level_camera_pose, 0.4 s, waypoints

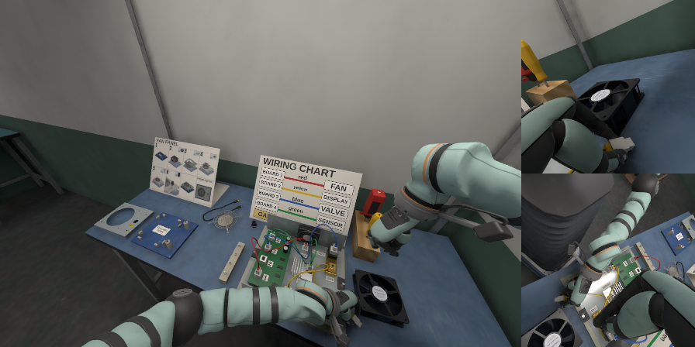R 275 344 207, 45 89 -5, -89 45 9, 0, tips 6 40 102, 15 35 103, 5 36 62. L 264 621 178, 39 89 -23, -77 18 -61, 4, tips 14 -27 103, 14 -51 105, 5 -38 53. Base. Camera 644, 0 57 83, 100 0 0
R569586302545589495411545509000t500500500i500500500m500500500 L566655294539589477423518439004t500500500i500500500m500500500 B500500500

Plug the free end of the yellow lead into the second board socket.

R568586302544590497411544508000t506496502i499507502 L564643296536591479424516437000t502486495i501515494
